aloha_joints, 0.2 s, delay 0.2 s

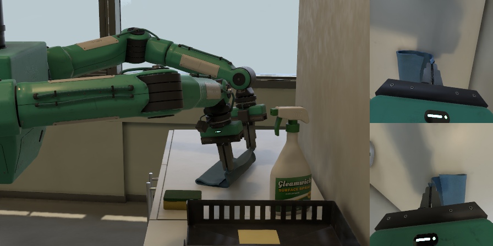R joints 94 -12 -103 62 89 -76 6, 625 200 63, 19 1 -98, -92 36 -18, 4. L joints 102 51 -117 75 106 -66 -92, 705 417 64, 14 -13 -98, 92 -36 17, 4. Torso joints 503. Camera 555 -1434 574, -3 97 -23, 100 3 -1
[1.783, 0.895, -2.035, 1.316, 1.855, -1.144, -1.612, 0.03, 1.635, -0.213, -1.795, 1.085, 1.548, -1.330, 0.110, 0.03, 0.503]

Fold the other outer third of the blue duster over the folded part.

[1.797, 1.087, -2.052, 1.545, 1.759, -0.972, -1.569, 0.00, 1.668, -0.262, -1.868, 1.234, 1.430, -1.329, 0.329, 0.00, 0.501]
